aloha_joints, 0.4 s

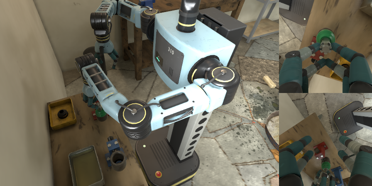R joints 88 78 -76 143 -81 97 95, 309 -238 226, 0 1 -100, -87 50 1, 56, tips 19 -36 131, 19 36 131, -19 37 131, -19 -36 131. L joints 80 3 -84 85 -100 94 105, 418 -74 153, 0 0 -100, 91 40 0, 17, tips 19 17 130, 19 -16 130, -19 -5 126, -19 5 126. Torso joints 731. Base. Camera 457 494 778, -28 -63 -72, -91 41 0
[1.402, 0.052, -1.469, 1.484, -1.746, 1.647, 1.834, 0.15, 0.019, 0.017, 0.130, 0.019, -0.016, 0.130, -0.019, -0.005, 0.126, -0.019, 0.005, 0.126, 1.531, 1.365, -1.325, 2.488, -1.409, 1.699, 1.653, 0.50, 0.019, -0.036, 0.131, 0.019, 0.036, 0.131, -0.019, 0.037, 0.131, -0.019, -0.036, 0.131, 0.731, 0.000, 0.000, 0.000]

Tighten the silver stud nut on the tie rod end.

[1.421, 0.051, -1.490, 1.513, -1.722, 1.636, 1.373, 0.02, 0.019, -0.011, 0.115, 0.019, 0.025, 0.102, -0.019, 0.023, 0.106, -0.019, -0.022, 0.106, 1.531, 1.368, -1.325, 2.491, -1.409, 1.698, 1.651, 0.50, 0.019, -0.036, 0.131, 0.019, 0.036, 0.131, -0.019, 0.036, 0.131, -0.019, -0.036, 0.131, 0.731, 0.000, 0.000, 0.000]
